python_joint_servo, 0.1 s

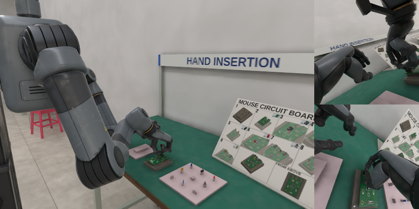R joints 8 28 -53 107 -15 -76 76, 482 -92 32, 5 1 -100, 97 -25 4, 0, tips 17 39 107, 24 52 108, 6 44 70, -13 41 62. L joints 52 42 -112 81 -78 -71 165, 520 14 86, 70 -54 -47, -45 17 -88, 26, tips 17 -26 124, 25 -68 125, 6 -68 124, -13 -41 66. Torso joints 735. Base. Camera -1 -754 460, 55 80 -24, 82 -57 0
right.servo_j([0.135, 0.487, -0.921, 1.875, -0.265, -1.331, 1.330])
right.gripper.move(0.000)
right.move_thumb(0.017, 0.039, 0.107)
right.move_index(0.024, 0.052, 0.108)
right.move_middle(0.006, 0.044, 0.070)
right.move_ring(-0.013, 0.041, 0.062)
left.servo_j([0.916, 0.730, -1.962, 1.416, -1.369, -1.244, 2.873])
left.gripper.move(0.026)
left.move_thumb(0.017, -0.026, 0.124)
left.move_index(0.025, -0.068, 0.125)
left.move_middle(0.006, -0.068, 0.124)
left.move_ring(-0.013, -0.041, 0.066)
torso.move(0.735)
base.move(0.000, 0.000, 0.000)

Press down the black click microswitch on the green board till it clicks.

right.servo_j([0.134, 0.552, -0.886, 1.917, -0.212, -1.317, 1.312])
right.gripper.move(0.009)
right.move_thumb(0.017, 0.028, 0.108)
right.move_index(0.025, 0.065, 0.108)
right.move_middle(0.006, 0.044, 0.075)
right.move_ring(-0.013, 0.040, 0.066)
left.servo_j([0.916, 0.730, -1.962, 1.417, -1.368, -1.244, 2.871])
left.move_middle(0.006, -0.068, 0.125)
